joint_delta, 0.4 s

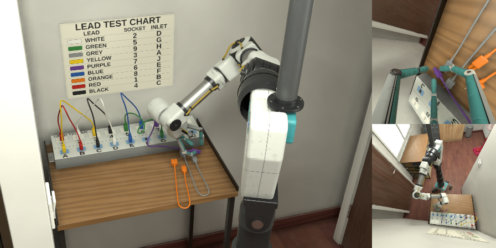R joints 16 78 -59 113 55 -95 20, 233 -586 876, -42 -43 -80, 81 22 -55, 35, tips 0 -24 200, 21 12 200, -21 12 200. Torso joints 518. Base. Camera 100 1110 2116, 9 -83 -56, -99 -12 3

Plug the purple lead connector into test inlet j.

R506486499485501484494499i500500500m500500500 B500500500
